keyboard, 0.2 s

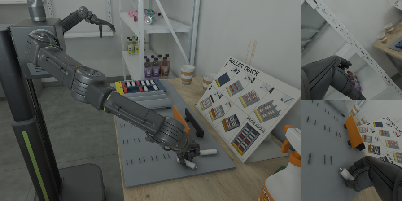R 120 517 539, 14 99 -10, 57 0 82, 14, tips 13 28 104, 20 54 105, 5 54 105, -8 34 54, -18 33 49. L -301 260 1517, 30 95 9, -91 31 -27, 81, tips 13 10 103, 18 -89 104, 3 -90 105, -11 -90 102, -24 -88 86. Base. Camera 541, 0 46 89, 100 0 0

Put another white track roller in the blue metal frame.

R> a1 r10 w1 x14 thumb 0 1 -1 index 0 -2 -1 middle 0 -1 0 ring 0 0 -1 little 1 1 -1
